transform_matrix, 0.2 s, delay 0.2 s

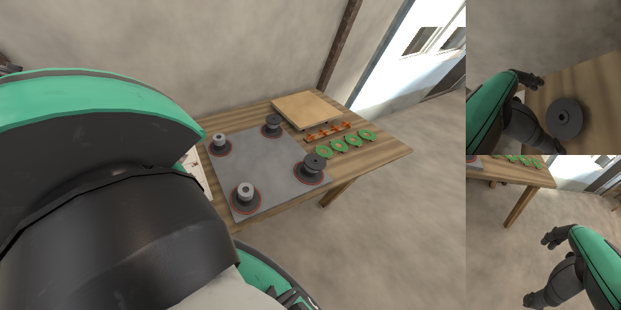R 401 -337 217, 1 1 -100, 91 42 1, 84, tips 15 -3 124, 24 96 125, 6 96 125, -10 40 66, -22 39 59. L -64 734 70, 0 0 -100, 100 6 0, 96, tips 15 12 123, 24 -106 124, 7 -106 125, -10 -41 66, -22 -40 59. Base. Head 52 48. Camera 73 62 589, 37 53 -76, 79 -61 -5
right matrix: -0.416 0.909 0.005 0.401 0.909 0.416 0.007 -0.337 0.004 0.008 -1.000 0.217; gripper: 0.084; thumb: 0.015 -0.003 0.124; index: 0.024 0.096 0.125; middle: 0.006 0.096 0.125; ring: -0.010 0.040 0.066; little: -0.022 0.039 0.059
left matrix: -0.065 0.998 0.005 -0.064 0.998 0.065 0.001 0.734 0.001 0.005 -1.000 0.070; gripper: 0.096; thumb: 0.015 0.012 0.123; index: 0.024 -0.106 0.124; middle: 0.007 -0.106 0.125; ring: -0.010 -0.041 0.066; little: -0.022 -0.040 0.059
base: 0.000 0.000 0.000
head: 0.909 0.836

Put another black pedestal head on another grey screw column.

right gripper: 0.085; middle: 0.006 0.097 0.125; ring: -0.010 0.041 0.065; little: -0.021 0.039 0.059
left matrix: -0.064 0.998 0.004 -0.062 0.998 0.064 0.001 0.735 0.001 0.004 -1.000 0.031
